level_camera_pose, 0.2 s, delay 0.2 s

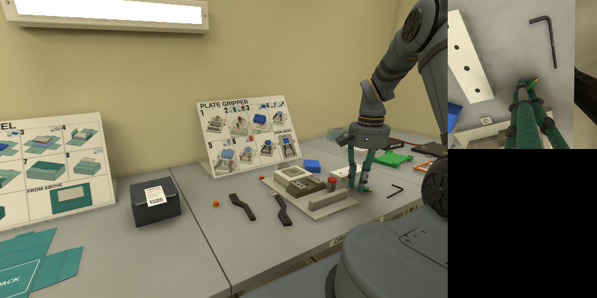R 417 356 605, 0 100 0, 82 0 -58, 20. Base. Camera 1222, -1 34 94, 100 4 0
R604589401500600500582500442020 B500500500

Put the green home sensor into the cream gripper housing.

R604588401499600500582500443016
